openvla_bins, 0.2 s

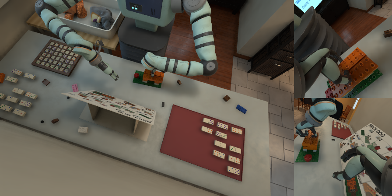R -186 -135 804, 17 18 97, 66 71 -25, 46, tips 12 10 104, 18 68 105, 4 69 105. L 44 -160 937, -2 59 81, -19 79 -58, 17, tips 14 -18 91, 14 -58 92, 6 -38 53. Base. Camera 1597, 6 -39 -92

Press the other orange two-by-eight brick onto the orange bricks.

128 128 128 128 128 128 146 128 128 128 128 128 128 128 128 128 128 128 127 128 128 128 6 128 128 128 128 128 128 128 128 128 128 128 128
